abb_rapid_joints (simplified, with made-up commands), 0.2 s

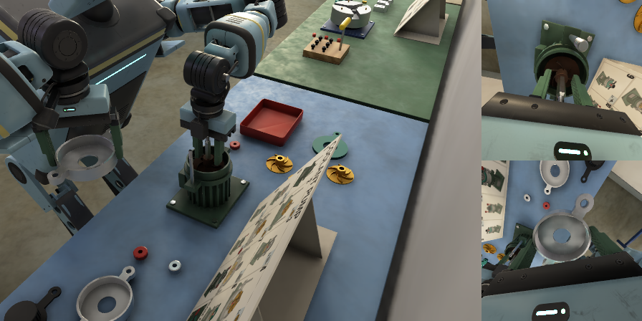R joints 141 63 -71 134 -56 109 128, 315 -260 259, 0 0 -100, -76 -65 0, 99. L joints 135 10 -96 103 105 -83 2, 414 -24 127, -1 0 -100, 100 2 -1, 40. Torso joints 368. Base. Camera 793 -614 707, -34 68 -65, 88 47 3
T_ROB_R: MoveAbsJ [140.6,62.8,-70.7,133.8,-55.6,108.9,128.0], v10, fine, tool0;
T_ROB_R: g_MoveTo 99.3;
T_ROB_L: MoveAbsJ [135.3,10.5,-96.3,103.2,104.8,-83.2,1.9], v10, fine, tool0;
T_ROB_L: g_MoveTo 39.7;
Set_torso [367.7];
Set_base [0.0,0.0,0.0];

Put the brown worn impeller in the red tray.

T_ROB_R: MoveAbsJ [140.7,62.7,-70.7,133.7,-55.5,108.9,128.1], v10, fine, tool0;
T_ROB_R: g_MoveTo 89.5;
T_ROB_L: g_MoveTo 2.1;
Set_base [0.0,-0.1,0.0];
